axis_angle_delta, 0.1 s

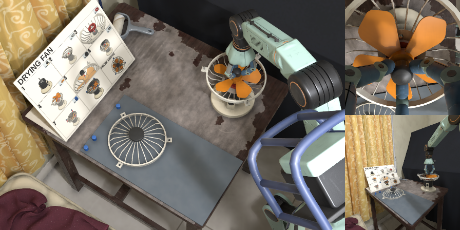R 455 -190 187, 0 0 -100, -82 57 0, 24, tips 0 -20 146, 16 9 146, -19 10 146. Base. Camera -31 670 1664, 32 -35 -88, -76 -65 -2

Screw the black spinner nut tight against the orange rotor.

position: 0.0 0.0 -0.3; gripper: 0.9; thumb: 0.0 1.2 -0.5; index: -1.6 -0.9 -0.9; middle: 1.6 -0.9 -0.8
base: 0.0 0.0 0.0
